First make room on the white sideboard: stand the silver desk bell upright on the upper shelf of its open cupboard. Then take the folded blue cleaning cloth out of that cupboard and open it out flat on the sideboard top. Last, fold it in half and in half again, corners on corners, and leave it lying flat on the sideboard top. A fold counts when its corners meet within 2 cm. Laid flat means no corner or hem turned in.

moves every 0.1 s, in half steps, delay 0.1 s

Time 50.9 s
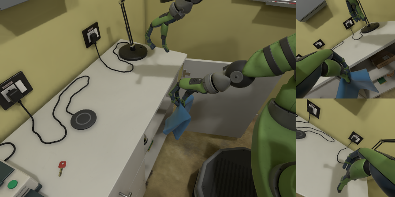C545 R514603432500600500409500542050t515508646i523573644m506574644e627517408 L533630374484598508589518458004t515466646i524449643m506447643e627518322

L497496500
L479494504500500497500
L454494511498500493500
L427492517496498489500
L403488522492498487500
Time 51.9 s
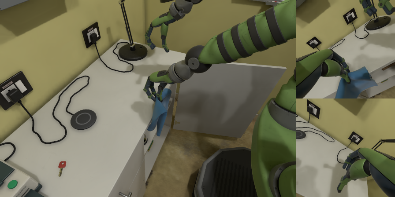C545 R514603432500600500409500542050t515508646i523573644m506574644e627517408 L509628380496600501591504458004t514466646i524449643m506447643e602518326

L399504534495500484500e393540529
L403510535495500484500
L408514535494500485500
L412516536494500485500
L414518538494500485500
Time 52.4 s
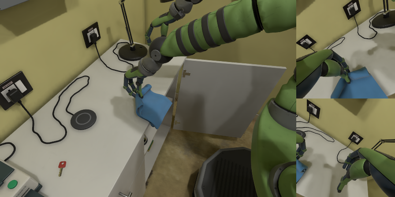C545 R514603432500600500409500542050t515508646i523573644m506574644e627517408 L490630387507600496591492459004t514466646i524449643m506447643e582526332

L414518538494500485500
L414520538495500486500
L414520538495500486500
L417520537495500486500
L427518533495500486500
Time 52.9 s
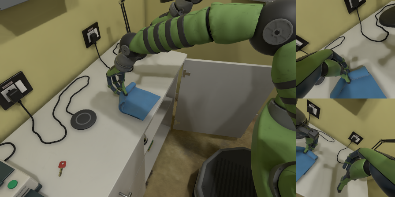C545 R514603432500600500409500542050t515508646i523573644m506574644e627517408 L473634394517598492589481459003t514466646i524449643m506447643e564540339

L439514527496500489500
L461508518
hold
L493500502501500498500
hold
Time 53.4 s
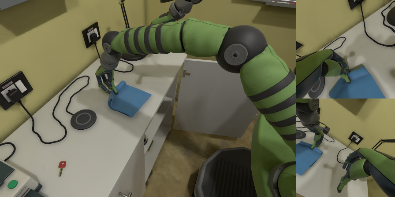C545 R514603432500600500409500542050t515508646i523573644m506574644e628517408 L464636398523597489588474460003t514466646i524449643m506447643e552554344

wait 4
L502498497
hold
hold
hold
Lt503469495i496516493m500509496
Lt502488500i498504497m500500499
Lt501510501i499491500m500491500
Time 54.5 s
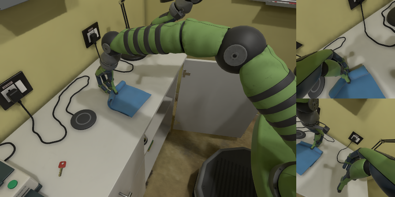C545 R514603432500600500409500542050t515508646i523573644m506574644e627517408 L464636398523597490588474460004t514466646i523449643m506447643e551554343

Lt501517501i500487501m500488501
Lt501519500i500487501m500490501
Lt500511499i500493500m500495500
Lt500503500i500499500m500499500
Lt500499500m500501500
